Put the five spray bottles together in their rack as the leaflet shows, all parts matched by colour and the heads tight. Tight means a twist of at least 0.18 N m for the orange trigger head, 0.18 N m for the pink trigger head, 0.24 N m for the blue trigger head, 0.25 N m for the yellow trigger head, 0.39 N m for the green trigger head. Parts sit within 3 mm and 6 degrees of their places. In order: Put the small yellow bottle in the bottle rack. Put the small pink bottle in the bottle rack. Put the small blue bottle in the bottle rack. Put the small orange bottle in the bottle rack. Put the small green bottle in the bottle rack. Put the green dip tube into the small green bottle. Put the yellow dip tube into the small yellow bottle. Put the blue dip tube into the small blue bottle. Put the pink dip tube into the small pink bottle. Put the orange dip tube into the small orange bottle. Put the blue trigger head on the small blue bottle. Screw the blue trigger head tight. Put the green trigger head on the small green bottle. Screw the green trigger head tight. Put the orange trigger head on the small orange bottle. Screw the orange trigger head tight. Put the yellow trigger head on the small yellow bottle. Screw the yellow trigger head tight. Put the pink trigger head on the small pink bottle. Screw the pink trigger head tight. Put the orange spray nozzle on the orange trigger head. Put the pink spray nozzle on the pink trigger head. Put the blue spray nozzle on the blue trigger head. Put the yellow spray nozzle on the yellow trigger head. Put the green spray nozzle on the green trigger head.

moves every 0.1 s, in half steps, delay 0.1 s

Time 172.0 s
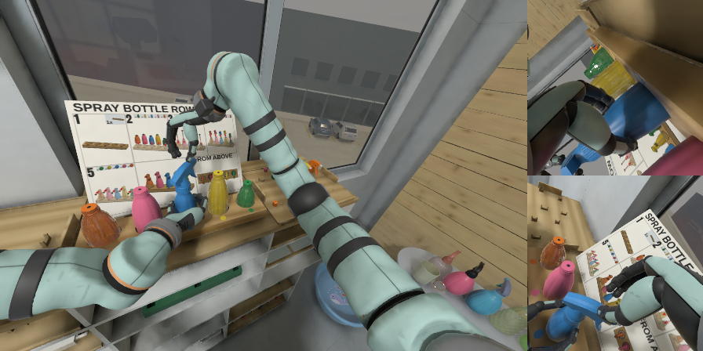C533 R463554342496599490407500537019t513523604i518554606m504555605e537562325 L467585336453517586412500452041t513489604i517433605m503438605e409547251 E469519

R484510507520500491500t500504500i500494500m500495500 Lt503474494
R494520502512500493500t500504500i500494500m500495500e486520495
R502528500t500504500i500493500m500495500
R520522501502494500500t500504500i500493499m500495500
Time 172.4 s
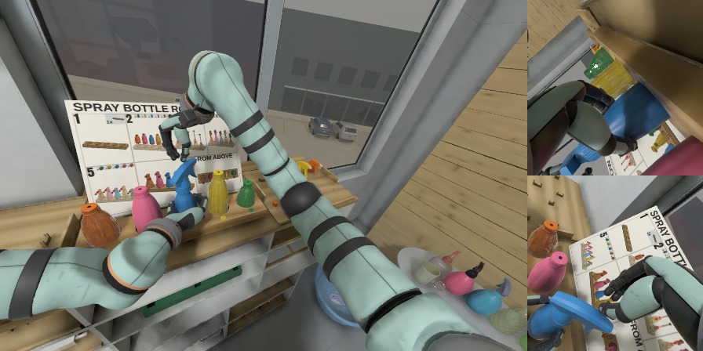C533 R462559344501600500407501537007t513529604i518547606m504549605e535565324 L467584336453517586412500452041t512489604i517433605m503438605e410547251 E469519

R542510502500486500500t500503500i500495499m500495500
R554504490500482500500t500503501m500495500
R555500472500480500500t500503501m500496500
R540498454498480500500t500504500
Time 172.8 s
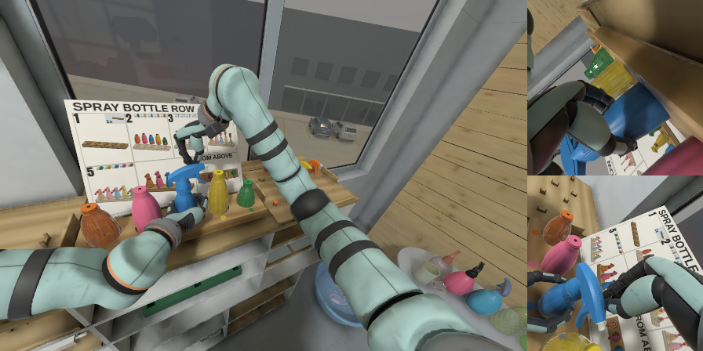C533 R472561342500600501403500525000t513533605i518543605m504543606e544569325 L467584336453517586412500452041t512489604i517433605m503438605e409547251 E469519

R519496441498480500500t500503499i500497499m500499499e518510499
R495496438498480500500t501510496i499493497m500496498e494508496
R473498443498480498500t502518492i498487494m500494496e474504495
R454500460500480498500t503523488i498484492m500492496
